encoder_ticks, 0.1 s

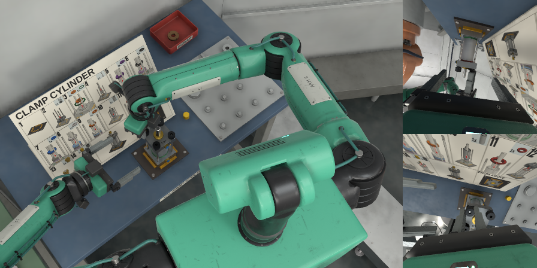R joints 72 13 -87 99 -108 92 50, 502 47 150, 0 0 -100, 57 -82 0, 20. L joints 44 64 -84 114 -5 21 55, 464 134 138, 26 -94 -21, 96 26 0, 110. Torso joints 762. Base. Camera -90 230 1436, 36 -22 -91, -46 -89 4
2869,2196,1059,3170,824,3090,2621,20,2553,2774,1088,3346,1992,2283,2672,110,762,0,0,2048

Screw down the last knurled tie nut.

2844,2193,1087,3168,804,3115,2918,16,2553,2774,1088,3345,1992,2283,2672,110,762,0,0,2048
